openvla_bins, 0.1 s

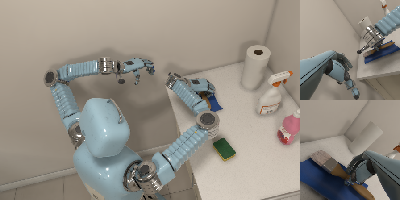R 291 -39 1311, 16 62 77, 95 -32 6, 16, tips 16 73 127, 25 106 128, 7 104 128, -11 105 122, -28 100 106. L -34 -117 1223, 15 62 77, -78 56 -29, 79, tips 16 -42 127, 24 -138 127, 7 -137 127, -11 -138 122, -28 -141 106. Camera 1991, -15 -62 -77

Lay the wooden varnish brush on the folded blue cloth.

128 129 129 128 128 128 2 128 128 128 128 128 128 128 128 128 128 128 128 128 128 128 128 128 128 128 128 128 186 128 128 128 128 128 128 128 128 128 128 128 128 128 128 128
